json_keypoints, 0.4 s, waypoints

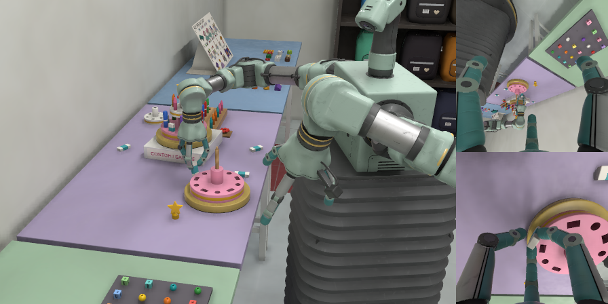R 500 -277 84, 1 0 -100, -71 70 -1, 22, tips 0 -19 146, 16 9 146, -18 9 146. L 323 380 341, 17 -39 -91, 61 76 -22, 142, tips 0 82 147, 71 -41 147, -71 -41 147. Base. Camera 508 1228 831, -7 -90 -43, -100 8 1
{"right": {"points": [499.0, -276.1, 203.5, 514.6, -291.5, 83.7, 484.7, -261.8, 83.4], "thumb": [0.0, -18.8, 145.7], "index": [16.2, 9.0, 145.9], "middle": [-17.7, 9.2, 145.9]}, "left": {"points": [303.5, 426.8, 450.1, 373.3, 441.4, 324.0, 273.7, 318.3, 358.9], "thumb": [0.0, 82.0, 146.6], "index": [71.1, -41.0, 146.5], "middle": [-71.1, -41.1, 146.5]}, "base": [0.0, 0.0, 0.000]}

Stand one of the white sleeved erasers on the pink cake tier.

{"right": {"points": [494.9, -274.0, 224.9, 509.9, -288.5, 105.1, 480.9, -260.7, 104.8], "thumb": [0.0, -19.2, 145.6], "index": [15.2, 8.5, 145.4], "middle": [-16.1, 9.2, 145.8]}, "left": {"points": [303.4, 426.7, 450.2, 373.1, 441.3, 324.1, 273.6, 318.2, 359.0]}}
